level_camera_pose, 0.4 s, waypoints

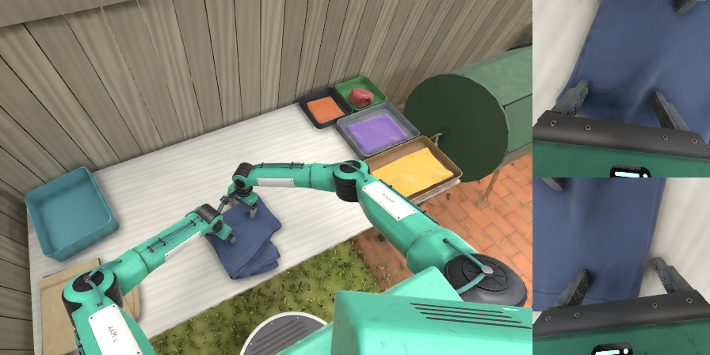R -80 1046 506, -10 98 -14, -82 0 57, 96. L -149 1044 403, 10 98 14, 82 0 -57, 96. Base. Camera 1067, 2 85 53, 100 -2 0
R480762376490598486418500557096 L463761351510598514582500443096 B500500500

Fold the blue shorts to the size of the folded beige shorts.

R475762376494598484406499533096 L465761347506598516594500467096
